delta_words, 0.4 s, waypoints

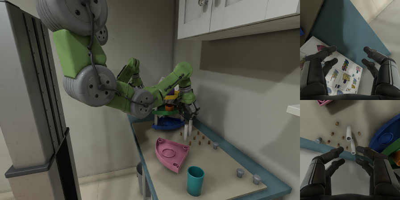R 211 316 751, 24 95 20, -65 0 76, 29, tips 18 -22 146, 18 23 146, -18 22 146, -18 -22 146. L -91 310 1129, 11 98 17, -84 0 55, 66, tips 18 41 147, 18 -41 147, -18 -41 147, -18 41 147. Base. Camera 478, 0 29 96, 100 0 0

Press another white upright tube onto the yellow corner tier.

R right 1 down 31 near 3 tipaway 0 open 1t500500500i500501500m500500500r500500500 L right 0t500500500i500500500m500500500r500500500 B500500500
